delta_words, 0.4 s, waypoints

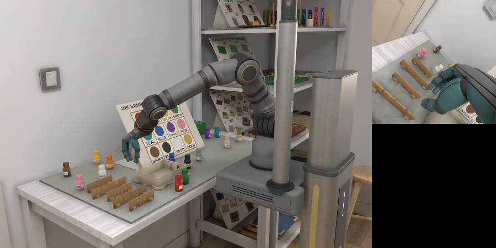R -190 408 1124, 1 100 1, -77 0 64, 20, tips 13 23 104, 18 55 105, 3 56 105. Base. Camera 559, -1 25 97, 100 2 0

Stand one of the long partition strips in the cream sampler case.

R left 86 down 86 away 59 tipaway 0 close 1t500500500i500499500m500500500 B500500500
